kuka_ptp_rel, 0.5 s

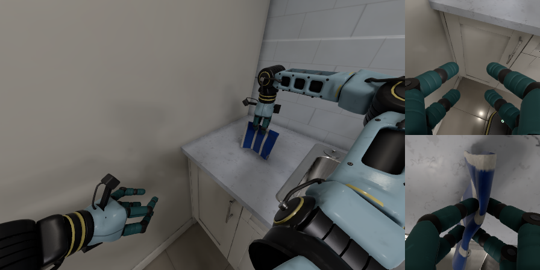R joints 18 123 -24 90 -65 87 -118, 344 -590 147, 0 -12 -99, 26 -96 11, 1, tips 18 0 129, 19 17 130, -19 2 129, -19 -15 130. L joints 100 41 -93 134 -109 41 -55, 369 -74 111, 27 -74 -62, -94 -34 0, 30, tips 19 23 131, 19 -23 131, -19 -23 131, -19 23 131. Torso joints 646. Camera 120 -60 452, 64 -55 -55, -65 -76 0

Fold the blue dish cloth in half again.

R: PTP_REL {A1 -2.75, A2 6.01, A3 -1.06, A4 20.56, A5 -12.61, A6 -10.12, A7 20.40}
R: GRIP(0.0)
L: PTP_REL {A1 0.00, A2 -0.09, A3 0.00, A4 -0.07, A5 0.00, A6 0.01, A7 0.01}
